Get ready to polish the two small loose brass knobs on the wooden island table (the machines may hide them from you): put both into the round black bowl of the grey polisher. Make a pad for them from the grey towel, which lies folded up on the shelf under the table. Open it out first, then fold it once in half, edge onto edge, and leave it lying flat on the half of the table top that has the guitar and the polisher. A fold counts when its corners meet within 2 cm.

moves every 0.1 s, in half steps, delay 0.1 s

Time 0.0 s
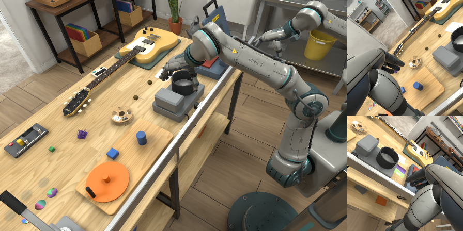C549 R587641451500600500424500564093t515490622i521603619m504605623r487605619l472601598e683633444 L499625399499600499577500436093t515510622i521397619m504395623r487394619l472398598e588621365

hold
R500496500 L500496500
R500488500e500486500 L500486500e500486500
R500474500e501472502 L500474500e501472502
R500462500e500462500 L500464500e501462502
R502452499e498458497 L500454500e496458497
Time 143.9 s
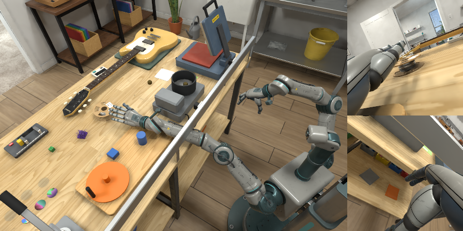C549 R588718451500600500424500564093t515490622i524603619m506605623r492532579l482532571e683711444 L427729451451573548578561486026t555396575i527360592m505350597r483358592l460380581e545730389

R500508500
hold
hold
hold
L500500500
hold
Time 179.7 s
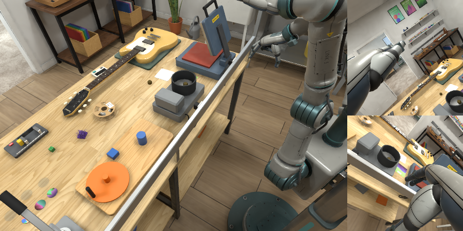C549 R588644451500600500424500564093t515490622i524603619m506605623r492532579l482532571e683639443 L544572401476585546555551434026t555396575i527360592m505350597r483358592l460380581e594626362

R500462500e501460502 L500462500e502460501
R500460500e500460500 L500460500e502460501
R500458500e500460500 L500458500e498458499
R500460500e500460500 L500460500e498460499
R498462501e500460500 L500462500e502460501
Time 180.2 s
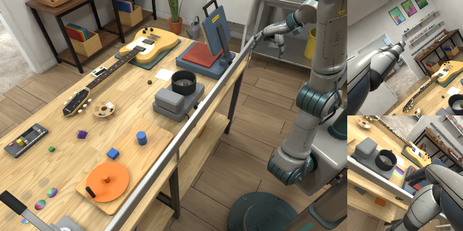C549 R588632451500600500424500564093t515490622i524603619m506605623r492532579l482532571e683626443 L544560401476585546555551434026t555396575i527360592m505350597r483358592l460380581e594613362

R500468500e503462503 L500468500e511462509
R500476500e504468507 L502476499e517468516
R501484502e503478503 L502484501e511480509
Re501492502 L501492502e502492501
R500498500
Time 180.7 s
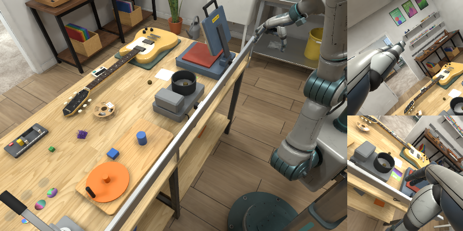C549 R588626451500600500423500564093t515490622i524603619m506605623r492532579l482532571e683619444 L545554401475585546555551434026t555396575i527360592m505350597r483358592l460380581e597607364

hold
hold
hold
hold
L495502504499500498500
L483508512499498496500
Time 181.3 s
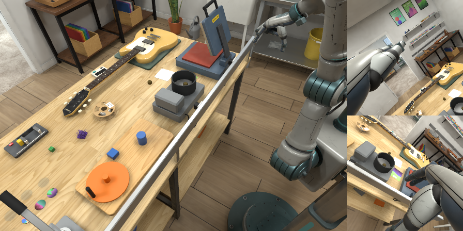C549 R588626451500600500424500564093t515490622i524603619m506605623r492532579l482532570e683619444 L544554401476585546555551434026t555396575i527360592m505350597r483358592l460380581e596606364

L461518524500498492500
L439530539498496486500
L419542551497496482500e462502513
L400558564496494480500e457504515
L386576572496490478500e447508524
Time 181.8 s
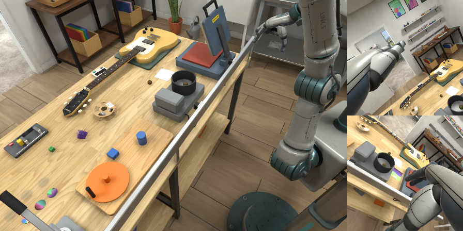C549 R588626451500600500424500564093t515490622i524603619m506605623r492532579l482532570e683619444 L532561409483588544562544435026t555396575i527360592m505350597r483358592l460380581e590607367

L374596580493488477500e437516527
L361620586491488476500e430522532
L358638585489486478500e428528532
L354660584488484481500e424536533
L362670575487486485500e426542533
